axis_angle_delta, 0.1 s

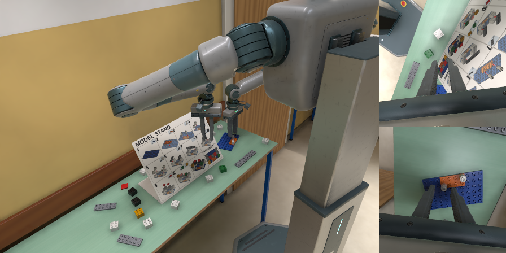R 516 -63 49, 0 0 -100, -28 96 0, 38. L 366 200 207, 0 0 -100, 66 75 0, 23. Base. Camera -449 701 853, 76 -39 -52, -49 -87 -8

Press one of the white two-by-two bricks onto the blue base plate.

right position: 3.9 -0.3 1.4; rotation: 0.00 0.01 -1.00 10.7; gripper: 5.0
left position: 0.0 0.0 0.0; rotation: 0.01 -1.00 -0.03 0.1
base: 0.0 0.0 0.0
